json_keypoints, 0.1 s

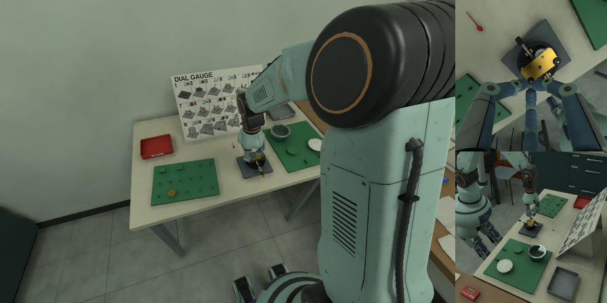R 446 -27 96, 2 -8 -100, -94 -34 0, 7, tips 0 -14 144, 9 5 143, -9 5 143. Base. Head -17 50. Camera 47 187 649, 62 -19 -77, -29 -96 0
{"arm": {"points": [443.4, -17.6, 216.0, 459.0, -22.7, 96.4, 433.7, -31.9, 96.5], "thumb": [0.0, -13.8, 144.2], "index": [9.3, 5.3, 143.2], "middle": [-8.5, 4.8, 143.4]}, "base": [0.0, 0.0, 0.000], "head": [-0.297, 0.871]}

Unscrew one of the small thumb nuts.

{"arm": {"points": [443.4, -17.5, 208.8, 464.6, -20.7, 89.1, 428.0, -33.9, 89.3], "thumb": [0.0, -17.8, 146.8], "index": [15.3, 9.3, 146.6], "middle": [-15.4, 8.7, 146.8]}, "base": [-0.1, 0.0, 0.000]}
